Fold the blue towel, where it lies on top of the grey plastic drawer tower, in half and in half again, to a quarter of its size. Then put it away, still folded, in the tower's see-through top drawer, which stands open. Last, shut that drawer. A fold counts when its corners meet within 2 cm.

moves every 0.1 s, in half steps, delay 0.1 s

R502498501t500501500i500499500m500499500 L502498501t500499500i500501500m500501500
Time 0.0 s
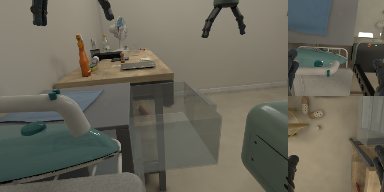C521 R576504430500600500400500493126t500425646i512574647m488574647e586449408 L462487354500600500600500507126t500575645i512426647m488426647e480436340

R498500499499502502500t500512500i500488500m500488500 L499500502500502500500t500488500i500512500m500512500
R492502493499506502500 L497504505500504500500i500512500m500512500
R480506487497514505500t500511499i500490499m500490499 L491510509499510502500t500489500i500511500m500511500
R466510479496522507500t500507499i500490499m500490499 L485516515499516502500t500493499i500509499m500509499
R454514472494530511500t500506500i500489500m500489500 L480522521498524504500t500494500i500504500m500504500
R444518465492536511500t500506500i500488500m500488500 L474526527496530503500i500504500m500504500
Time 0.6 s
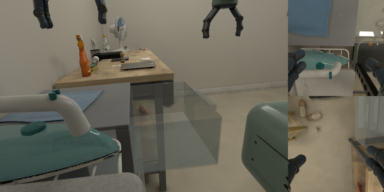C521 R573505428498600499400498500103t500439645i512559647m488559647e585450407 L460489356500600500600500502103t500561646i512441647m488441647e478438341

R437520461491540513500t500506500i500488500m500488500 L470530529496532503500t500498502i500506501m500506501
R435520460491540513500t500507500i500488500m500488500 L468532530496534503500t500499500i500502500m500502500
R433520459491542516500t500508500i500488500m500488500 L469534531498534504500t500498500i500503500m500503500
R433520459491542516500t500509500i500488500m500488500 L469534531498534504500t500486500i500510500m500510500
R435522460491542516500t500509500i500490500m500490500 L469532531498532504500t500500499i500498499m500498499
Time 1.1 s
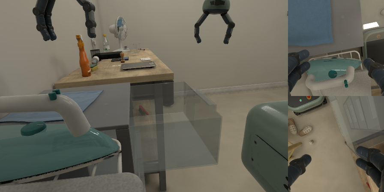C521 R559510420488599495405490529075t500449646i512541647m488541647e579455402 L454496362498600497598502478093t500557646i512446647m488446647e473443348

R433520459491542516500t500509500i500495500m500495500 L470532529498532504500i500496500m500496500
R433520459491542516500t500509500i500496500m500496500 L470532529498534504500
R434520457491542513500t500507500i500499500m500499500 L470532529498534504500i500497500m500497500
R433522459491542513500t500506499i500493499m500493499 L469532531498534504500
R435522460490542515500t500505500i500499500m500499500 L469532531498534504500
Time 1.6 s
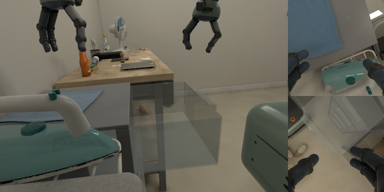C521 R545515411475597494420483558052t500462646i512532647m488532647e573460394 L447503368495600497589503455094t500556645i512445647m488445647e468449354

R433520459491542516500t500505499i500496499m500496499 L468534530498534504500
R436520458491542516500t500514497i500492498m500492498 L469532528498532504500
R434520457492542514500t500501500i500502500m500502500 L469532528496532503500
R436522458492542514500t500498501i500504501m500504501 L469532531496534503500
R434520457491542516500 L469532531498534504500
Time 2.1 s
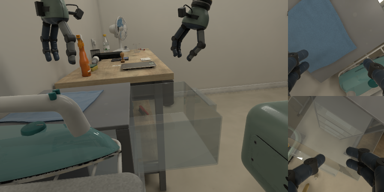C521 R530520402464593497444481581034t500473644i512525645m488525645e567466384 L439511374492600496575503434095t500557645i512444647m488444647e462455361

R434520457491542516500 L469534531498534504500
R434520457491542516500 L470532529498532504500
R434522457491540516500 L470532529498534504500
R433522459491540516500 L469532531498534504500
R433520459492542514500 L469532531498534504500
